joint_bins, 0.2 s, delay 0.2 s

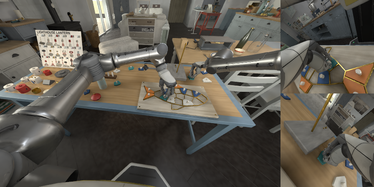R joints 98 62 -119 87 85 -19 38, 800 -322 12, 6 2 -100, 95 32 7, 1, tips 17 40 134, 26 57 136, 6 58 135, -11 44 63. L joints 83 27 -65 84 124 -78 -63, 549 -91 26, -10 -4 -99, 70 71 -10, 4, tips 17 -40 134, 27 -63 136, 6 -57 134, -11 -46 60. Torso joints 556. Base. Head 7 45. Camera 137 8 442, 69 9 -72, 13 -99 0

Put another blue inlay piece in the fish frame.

135 135 127 143 100 117 169 0 128 128 128 128 128 128 128 128 128 128 129 127 133 143 126 145 133 139 143 90 128 130 128 128 126 128 128 125 128 128 128 131 125 128 128 128 128 128
